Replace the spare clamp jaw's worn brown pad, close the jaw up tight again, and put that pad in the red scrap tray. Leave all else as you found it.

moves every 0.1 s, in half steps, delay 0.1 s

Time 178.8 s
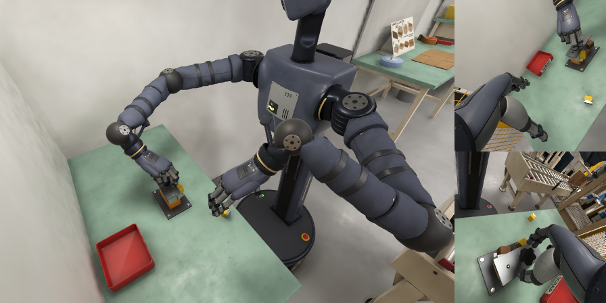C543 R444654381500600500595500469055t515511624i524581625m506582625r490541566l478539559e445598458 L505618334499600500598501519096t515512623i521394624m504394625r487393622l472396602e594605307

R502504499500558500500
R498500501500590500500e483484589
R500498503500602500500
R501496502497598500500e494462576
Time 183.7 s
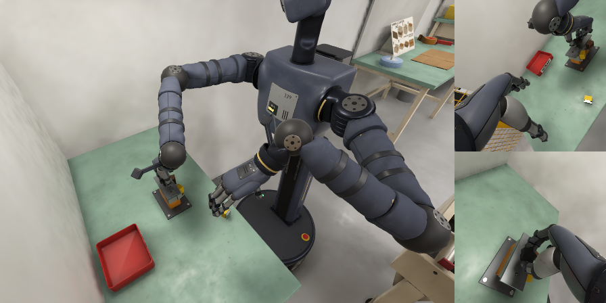C543 R444654381500600500442500581024t515529624i524569625m506569625r490541564l479539558e454586437 L505618334499600500598501519096t515512623i521394624m504394625r487393622l472396602e594606306

R498500501500496500500t504534485i498482494r500500497l501501498
R498498501500474500500m500486495l501501498
R497498502500450500500r500500497l500500498
R498498504498436501500t503532486m501486495l500500498e483472537
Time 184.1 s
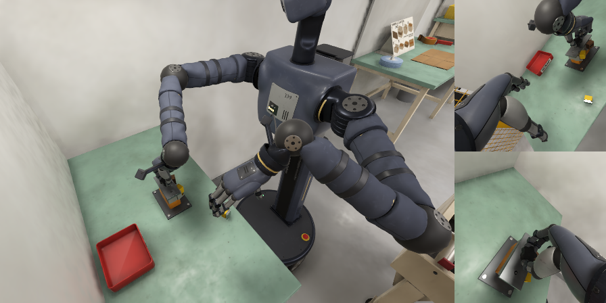C543 R444654381500600500432500573020t516532624i525567625m505566624r490541561l479540555e454586438 L505618334499600500598501519096t515512623i521394624m504394625r487393622l472396602e594606306

R498498504498432501500
R497498502500432500500r500501497l500501498 L498500501
R498496501500432500500
R497496500500432500500e484478549
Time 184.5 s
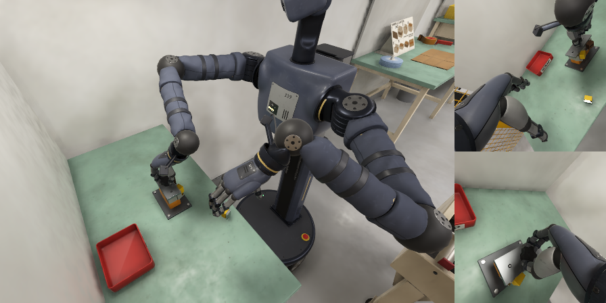C543 R444654381500600500405500532020t516531624i525567625m505566624r490541558l479540553e450581446 L505618334499600500598501519096t515512623i521394624m504394625r487393622l472396602e594605307

R496496501500432500500t502532485r500501499l500501499
R497496500498432501500
R498496497498430501500
R498496497498430501500r499501499e488490558
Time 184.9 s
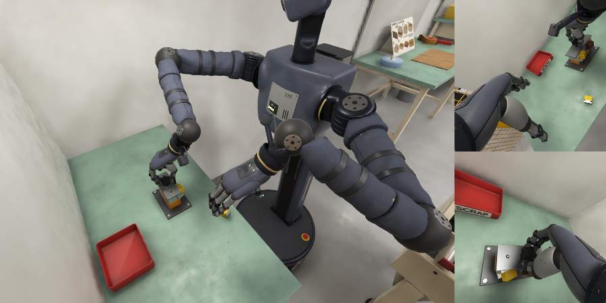C543 R444654381500600500401500489020t515531624i525567625m505566624r490542557l478541551e447578457 L505618334499600500598501519096t515512623i521394624m504394625r487393622l472396602e594605306

R498496497498432501500
R498496497500432500500
R496496495499430498500
R496496495497430500500e497496550
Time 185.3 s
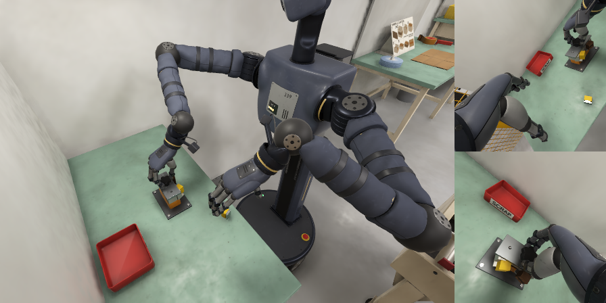C543 R444654382500600501422500437020t514531624i525566624m505566624r490543556l478542551e444577469 L505618334499600500598501519096t515512623i521394624m504394625r487393622l472396602e594605306

R499496496497432500500
R499496496500432500500
R501496494500432500500
R501496494499434498500
